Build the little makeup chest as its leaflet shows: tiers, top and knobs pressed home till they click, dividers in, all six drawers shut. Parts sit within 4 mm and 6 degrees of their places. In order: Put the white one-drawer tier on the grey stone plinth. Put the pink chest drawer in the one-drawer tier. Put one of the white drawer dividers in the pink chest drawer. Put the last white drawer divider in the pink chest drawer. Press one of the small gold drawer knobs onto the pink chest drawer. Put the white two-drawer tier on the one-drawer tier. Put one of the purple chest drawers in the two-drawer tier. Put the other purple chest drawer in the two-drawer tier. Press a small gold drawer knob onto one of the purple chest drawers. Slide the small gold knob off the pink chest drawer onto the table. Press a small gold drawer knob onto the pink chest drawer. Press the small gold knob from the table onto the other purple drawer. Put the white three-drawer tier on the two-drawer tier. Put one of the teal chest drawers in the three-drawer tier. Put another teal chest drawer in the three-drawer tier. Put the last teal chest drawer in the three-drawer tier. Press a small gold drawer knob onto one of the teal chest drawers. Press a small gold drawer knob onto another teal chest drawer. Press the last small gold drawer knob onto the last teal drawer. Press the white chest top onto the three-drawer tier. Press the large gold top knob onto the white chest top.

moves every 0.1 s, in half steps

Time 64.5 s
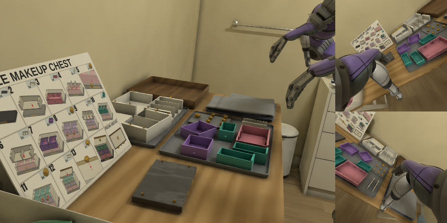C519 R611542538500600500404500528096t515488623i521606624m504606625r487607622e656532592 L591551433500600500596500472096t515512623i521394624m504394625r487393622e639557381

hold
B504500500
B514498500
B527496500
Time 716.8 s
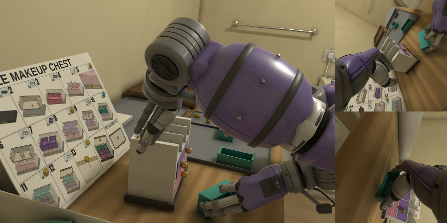C519 R540601407443554562427501432096t515490624i523604625m506603625r490541566e602561466 L497563391461592510475500403030t515476625i521431625m504431625r487430622e572541345

Rt500518504i500488503m500493501r500500497
Rt500524503i500485503m500488501
Rr500500497
Rt501523503r500500497
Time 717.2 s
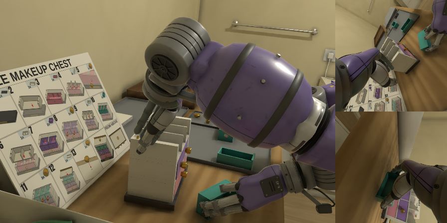C519 R540600407443554562427501432094t514493624i524603625m506602626r490541563e602561466 L497563391461592510475500403030t515476625i521431625m504431625r487430622e572541345

hold
Rr500500497
hold
Rr500501497
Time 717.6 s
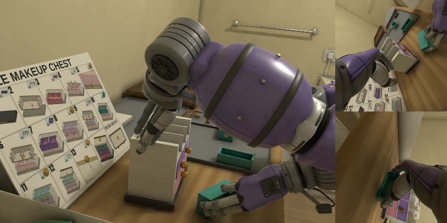C519 R540600407443554562427501432094t515494624i524603625m506602625r490541560e602561466 L497563391461592510475500403030t515476625i521431625m504431625r487430622e572541345

hold
hold
R500498500i499486503r500501498e502508499
R500496500
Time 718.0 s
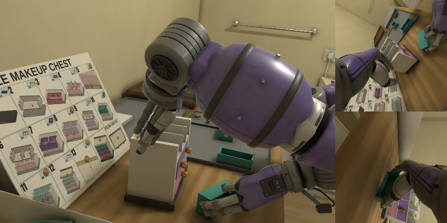C519 R540600407443554562427501432094t515494624i524603625m507602626r490542556e602562466 L497563391461592510475500403030t515476625i521431625m504431625r487430622e572541345

R500494500e506512499
R500490500498500500500
R500490500493502496500
R498488500489504493500
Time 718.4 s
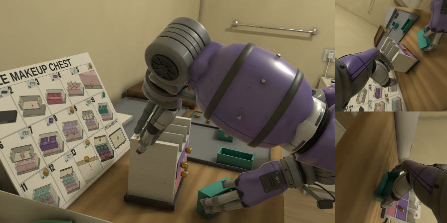C519 R540598407445557560426500432094t515494624i524603625m507602626r490543556e603563467 L497563391461592510475500403030t515476625i521431625m504431625r487430622e572541345

R498488500484506490500
R500490502480508489500
R499490504478508489500e499498514
R499490504478506489500
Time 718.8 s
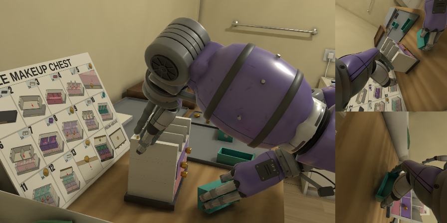C519 R540597407453570554423496437094t515494624i524603625m507602626r490543556e603563468 L497563391461592510475500403030t515476625i521431625m504431625r487430622e572541345

R497488503478506489500e494488517
R498490501478506489500e492478517
R497490503478508489500e490472518
R499492504478508489500e492474519
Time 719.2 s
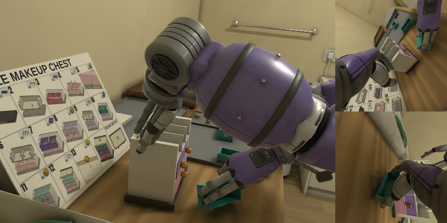C519 R540595407461581543419493442094t515494624i524603625m507602626r490543556e601560472 L497563391461592510475500403030t515476625i521431625m504431625r487430622e572541345

R499492504478508489500e493476521
R499492504478506489500
R497494503478506489500
R497496503478508489500
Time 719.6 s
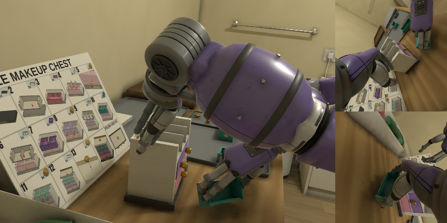C519 R540594408471590531416491447094t515494624i524603625m507602626r490543556e601557476 L497563391461592510475500403030t515476625i521431625m504431625r487430622e572541345

R499496504478508489500
R499498504478506489500t502520503r500501500
R499498506478506489500
R497500505478508489500
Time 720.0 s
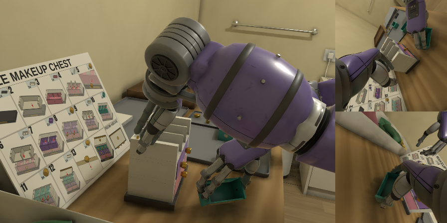C519 R540594408479596517412490453094t516493624i524602625m507602626r490543556e603560479 L497563391461592510475500403030t515476625i521431625m504431625r487430622e572541345

R497498505478508489500
R499500506478506489500
R499500506478506489500
R499498506478506489500t500521503
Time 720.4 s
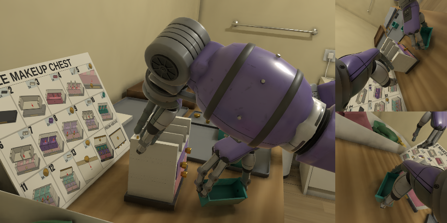C519 R540594408488599501409490459094t516493624i524602625m507602626r490543556e605562482 L497563391461592510475500403030t515476625i521431625m504431625r487430622e572541345

R499500506480508489500e507506514
R499502506478508489500
R497502505478506489500
R497504505478506489500
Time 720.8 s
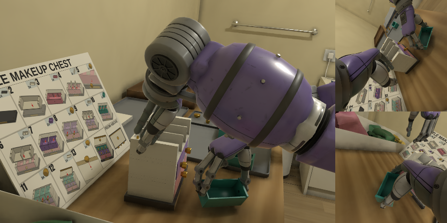C519 R540594409496599486406492466094t516493624i524602625m506602626r490543556e607565485 L497563391461592510475500403030t515476625i521431625m504431625r487430622e572541345

R499506506478508489500
R499506506478508489500
R499506506478506487500
R499506506478506489500t499521503
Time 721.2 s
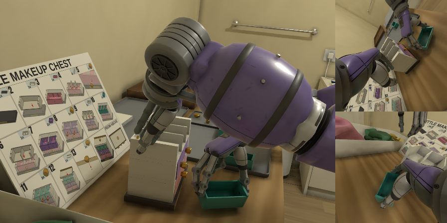C519 R540595410504595470404495472094t516493624i524602625m506602626r490543556e609568486 L497563391461592510475500403030t515476625i521431625m504431625r487430622e572541345

R499510506478508489500
R499510506478508489500
R499510506478506489500
R497508505480506489500
